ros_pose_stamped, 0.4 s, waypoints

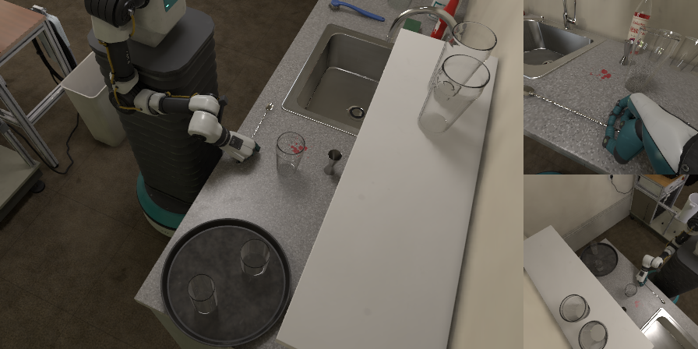R 390 -157 -5, -1 41 -91, 100 3 0, 0, tips 18 37 106, 21 52 107, 7 45 63, -10 42 57, -22 42 51. Camera 706 -867 1079, -18 50 -85, 91 41 5
pose: {position: {x: 0.3903, y: -0.1571, z: -0.0048}, orientation: {x: -0.680, y: -0.703, z: -0.146, w: 0.150}}
gripper: {position: 0.0000}
thumb: {thumb_x: 0.0184, thumb_y: 0.0372, thumb_z: 0.1056}
index: {index_x: 0.0205, index_y: 0.0518, index_z: 0.1072}
middle: {middle_x: 0.0067, middle_y: 0.0453, middle_z: 0.0633}
ring: {ring_x: -0.0100, ring_y: 0.0423, ring_z: 0.0567}
little: {little_x: -0.0218, little_y: 0.0416, little_z: 0.0515}

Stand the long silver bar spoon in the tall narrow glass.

pose: {position: {x: 0.3908, y: -0.1588, z: -0.0014}, orientation: {x: -0.680, y: -0.703, z: -0.145, w: 0.151}}
gripper: {position: 0.0004}
thumb: {thumb_x: 0.0182, thumb_y: 0.0461, thumb_z: 0.1014}
index: {index_x: 0.0204, index_y: 0.0440, index_z: 0.1019}
middle: {middle_x: 0.0067, middle_y: 0.0453, middle_z: 0.0632}
ring: {ring_x: -0.0104, ring_y: 0.0435, ring_z: 0.0555}
little: {little_x: -0.0215, little_y: 0.0416, little_z: 0.0513}
